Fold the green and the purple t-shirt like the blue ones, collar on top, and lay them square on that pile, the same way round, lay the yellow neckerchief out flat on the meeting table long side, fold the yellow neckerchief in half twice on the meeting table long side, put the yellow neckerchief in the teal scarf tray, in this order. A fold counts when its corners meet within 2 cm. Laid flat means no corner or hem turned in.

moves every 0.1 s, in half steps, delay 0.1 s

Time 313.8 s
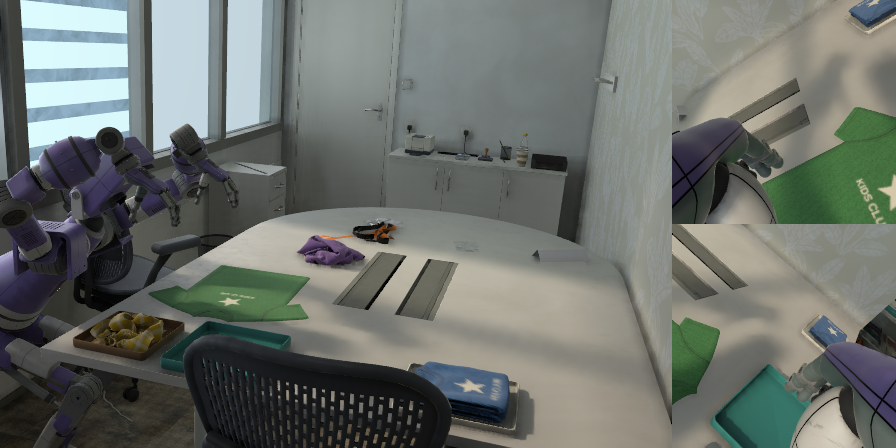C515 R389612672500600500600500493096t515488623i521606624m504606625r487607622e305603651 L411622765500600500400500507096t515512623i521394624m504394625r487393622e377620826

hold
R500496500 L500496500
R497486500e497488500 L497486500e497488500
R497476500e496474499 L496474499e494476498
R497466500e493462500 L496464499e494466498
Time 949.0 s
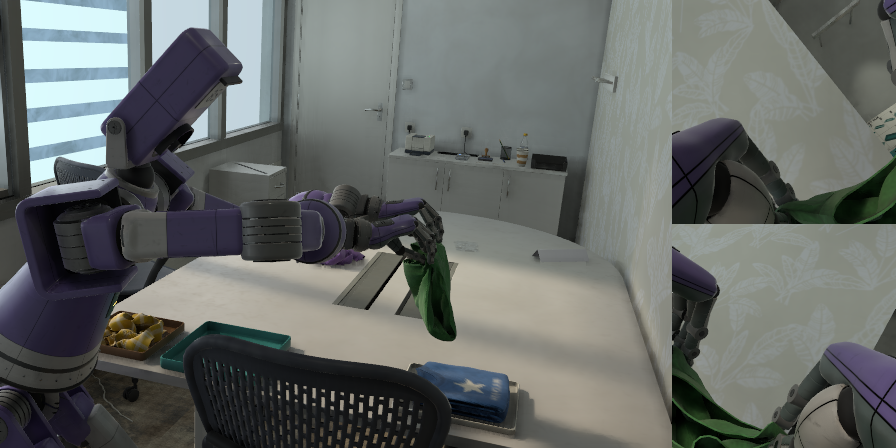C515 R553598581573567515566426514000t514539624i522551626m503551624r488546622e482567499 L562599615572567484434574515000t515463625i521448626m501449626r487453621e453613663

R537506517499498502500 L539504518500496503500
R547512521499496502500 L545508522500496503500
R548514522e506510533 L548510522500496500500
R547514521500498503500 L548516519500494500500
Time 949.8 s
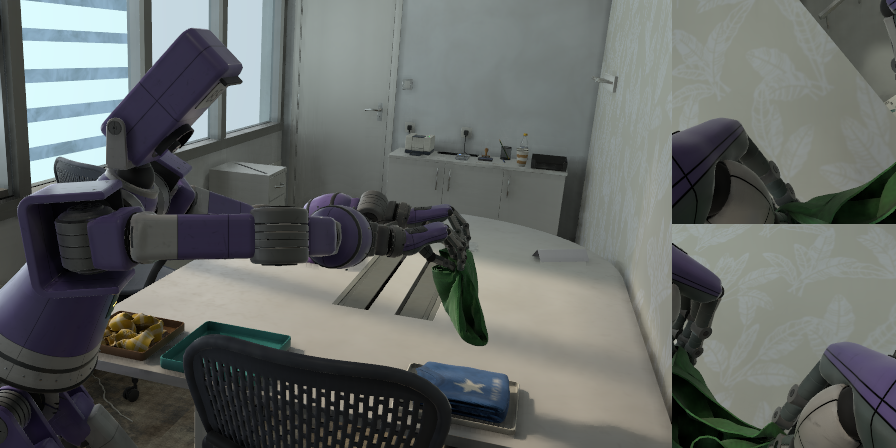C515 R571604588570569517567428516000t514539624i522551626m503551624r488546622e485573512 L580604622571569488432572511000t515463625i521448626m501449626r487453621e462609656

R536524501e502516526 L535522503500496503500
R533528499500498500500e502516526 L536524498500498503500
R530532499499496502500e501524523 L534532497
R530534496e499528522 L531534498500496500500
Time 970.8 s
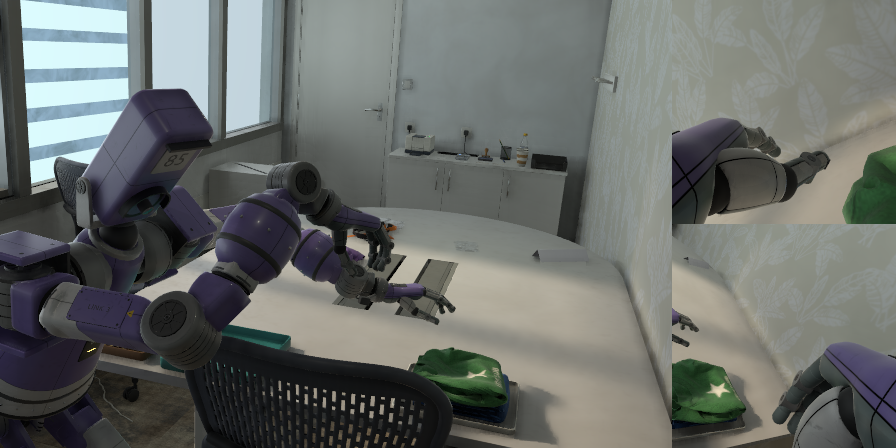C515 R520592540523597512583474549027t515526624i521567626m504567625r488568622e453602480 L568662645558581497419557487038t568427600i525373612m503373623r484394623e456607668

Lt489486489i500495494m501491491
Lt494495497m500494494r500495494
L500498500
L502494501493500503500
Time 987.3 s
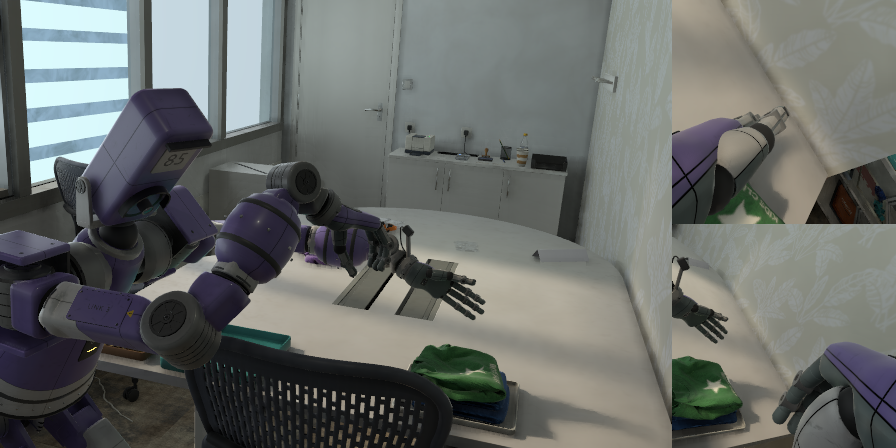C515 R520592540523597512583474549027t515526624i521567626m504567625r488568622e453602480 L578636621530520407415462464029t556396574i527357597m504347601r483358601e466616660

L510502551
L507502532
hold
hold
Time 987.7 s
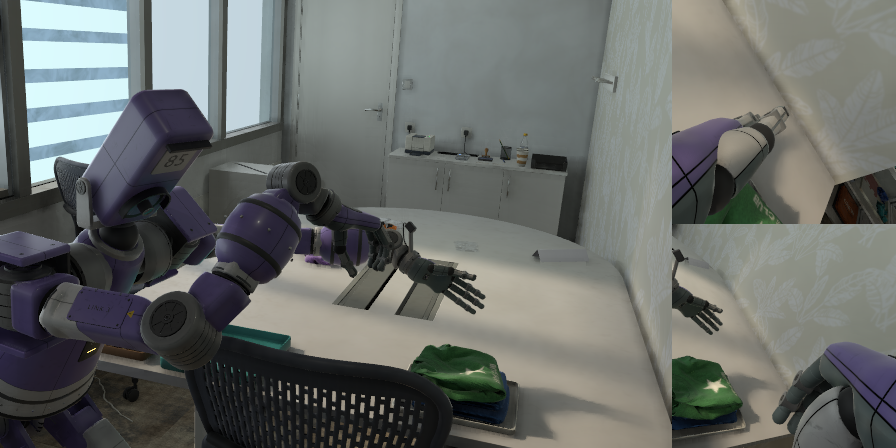C515 R520592540523597512583474549027t515526624i521567626m504567625r488568622e453602480 L579636630530520407415461465029t556396574i527357597m504347601r483358601e469617657

hold
L502522501501500498500
L507544500501500496500
L510560497497502493500
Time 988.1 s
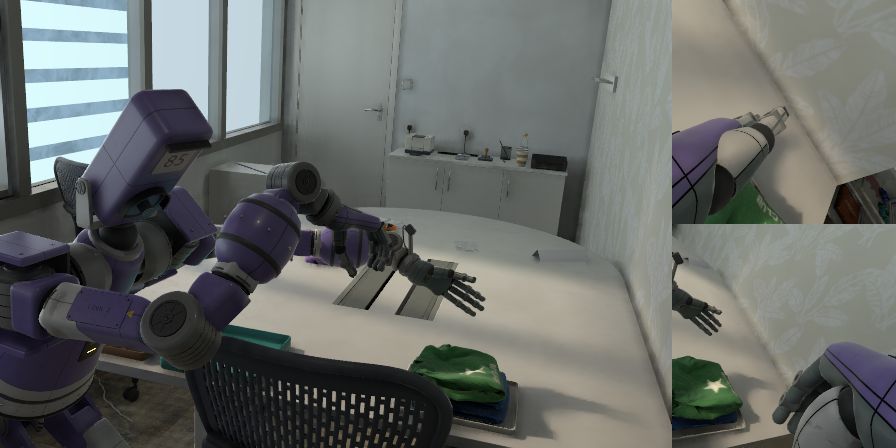C515 R520592540523597512583474549027t515526624i521567626m504567625r488568622e453602480 L580640630530521407414462464029t556396574i527357597m504347601r483358601e470618657

L511570495497502493500
L509574491499500492500r500501500
L507570490499500492500r500497496
L503564490500500493500
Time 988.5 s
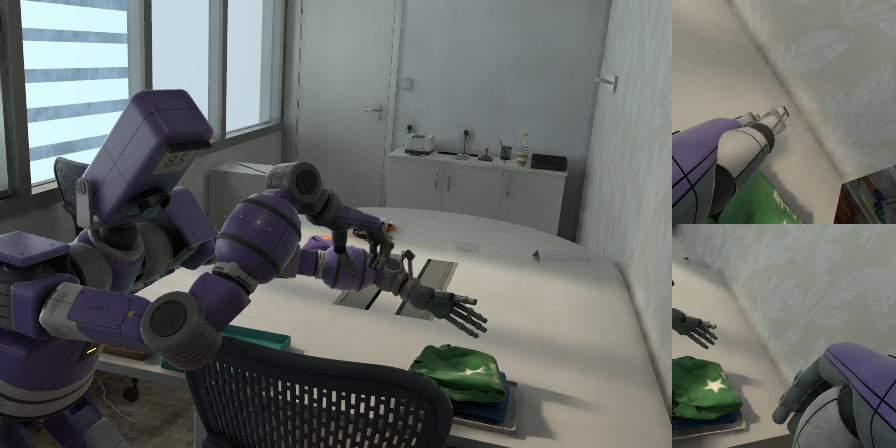C515 R520592540523597512583474549027t515526624i521567626m504567625r488568622e453602480 L582654629530518406412467466029t556396574i527357597m504347601r483360603e473627650

L500562486499500494500r499495494
L499548484499500494500
L499528480
L498516479500500497500
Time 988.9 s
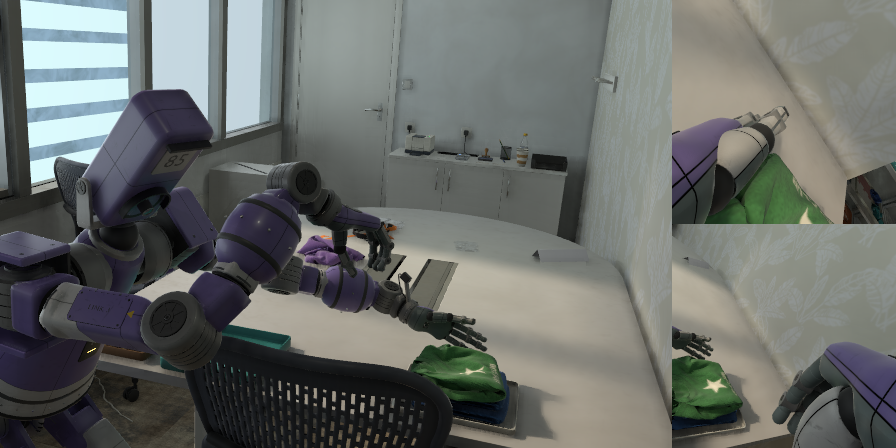C515 R520592540523597512583474549027t515526624i521567626m504567625r488568622e453602480 L582666626530515406410471466029t556396574i527357597m504347601r483358601e475635643

L495506479r500501500
L496502478
L496500478r500497495e487514505
L493500478501500498500
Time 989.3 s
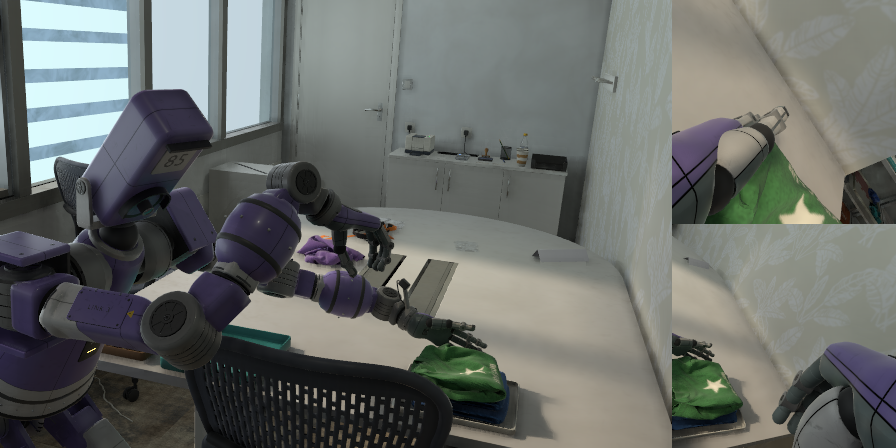C515 R520592540523597512583474549027t515526624i521567626m504567625r488568622e453602480 L581667621530515406410472466029t556396574i527357597m504347601r483361604e473637644

L492502477
L494500481498500499500
L496500485r499497495
L497502490r499500499
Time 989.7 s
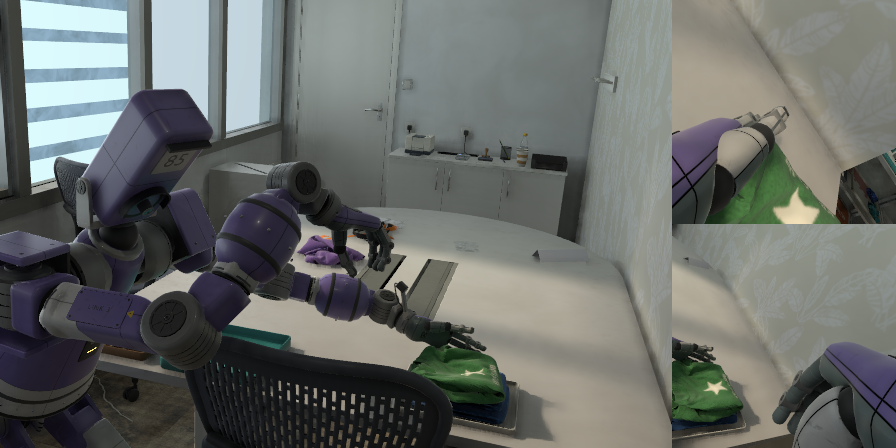C515 R520592540523597512583474549027t515526624i521567626m504567625r488568622e453602480 L580667617531515406410473466029t556396574i527357597m504347601r483357601e470640646

Lr499499498
Lr498499497
Lr498495491
Lr498495490
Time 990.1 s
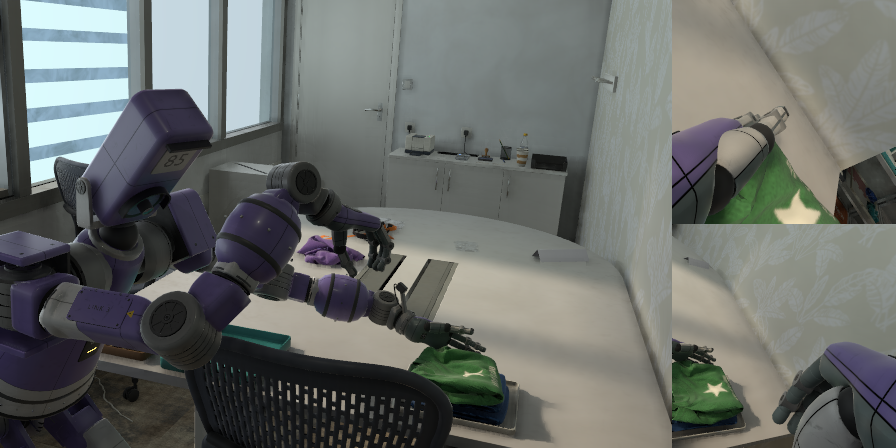C515 R520592540523597512583474549027t515526624i521567626m504567625r488568622e453602480 L579667616531515406410473466029t556396574i527357597m504347601r484358601e470640646

Lr499498495
Lr500500501
L504496512r500499500
L508494527500500503500r501501503
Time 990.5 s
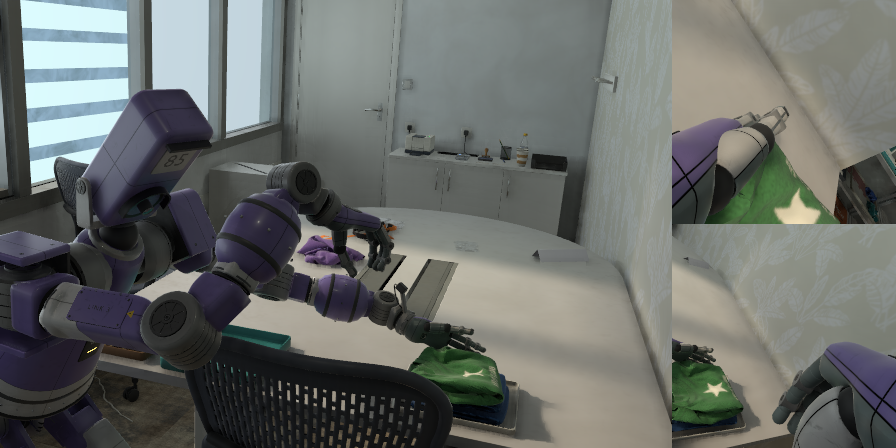C515 R520592540523597512583474549027t515526624i521567626m504567625r488568622e453602480 L579667616531514406410472466029t556396574i527357597m504347601r482354595e470640646

L509488539
L509482543501500506500
L506476536501500506500
L503470527501500506500r500501501
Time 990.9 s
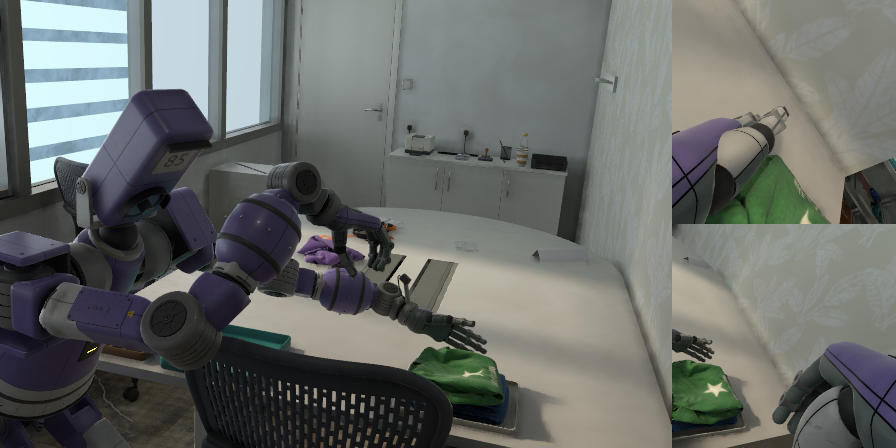C515 R520592540523597512583474549027t515526624i521567626m504567625r488568622e453602480 L581664624530516406411470466029t556396574i527357597m504347601r482355597e473637645

L498466516503498507500
L496460512503498507500
L493450510501500506500
L490442507501500506500
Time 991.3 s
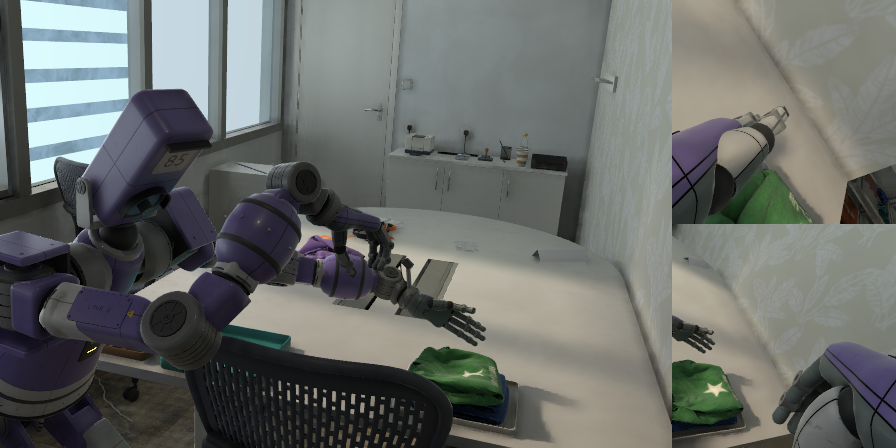C515 R520592540523597512583474549027t515526624i521567626m504567625r488568622e453602480 L581656628530518406413466465029t556396574i527357597m504347601r483355598e472632649

L483436507501498506500
L478432507501500506500e473448542
L478436504499500504500
L480446501499500504500
